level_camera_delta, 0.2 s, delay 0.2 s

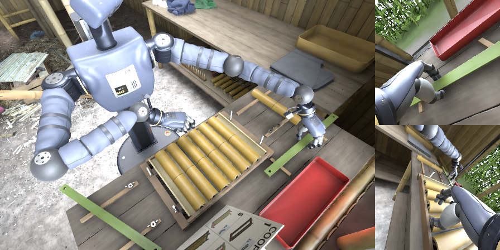R -62 675 511, 25 97 4, 95 -26 16, 42, tips 15 18 124, 24 75 125, 6 75 125, -10 40 66, -21 39 60. L 462 750 468, 0 100 0, -61 0 80, 33, tips 14 -23 124, 23 -70 125, 7 -70 126, -10 -43 56, -22 -41 51. Base. Camera 1552, -5 79 62, 100 7 0

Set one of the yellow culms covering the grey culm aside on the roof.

R500500500500500500501t500500500i500500500m500500500r500500499l501500500 L500500500500500500511t501506500i500495501m500494500r500504507l501503506 B500500500
